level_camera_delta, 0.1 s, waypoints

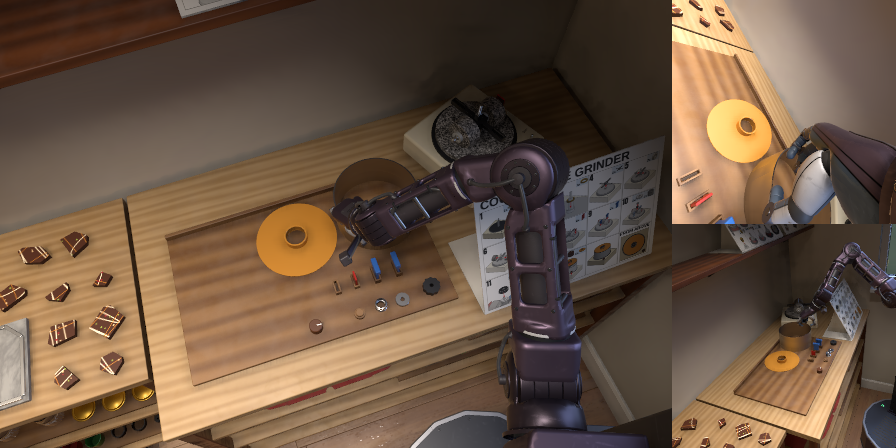R -37 959 495, 10 99 6, -63 1 78, 23, tips 14 15 90, 13 64 91, 5 37 62, -8 34 55, -18 33 50. Base. Camera 1156, -6 88 47, 100 7 0

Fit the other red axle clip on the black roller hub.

R502499501500499501501t500499500i500501501m500500500r500500499l500500500 B507511516
